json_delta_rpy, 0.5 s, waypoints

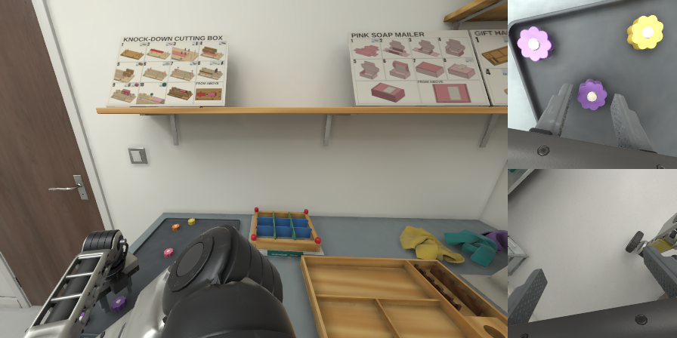R 272 -289 341, -32 -34 -88, -73 68 0, 110. L -267 501 38, -14 11 -98, 60 80 0, 45. Base. Head 80 18. Camera 56 92 538, 17 94 -31, 98 -17 0

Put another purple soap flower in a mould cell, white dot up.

{"right": {"position": {"x": 0.2, "y": -0.1, "z": -0.6}}, "left": {"position": {"x": 1.2, "y": 0.0, "z": -13.1}, "rotation": {"roll": 0.1, "pitch": 0.0, "yaw": 0.0}}, "head": {"pan": -0.1, "tilt": 0.0}}
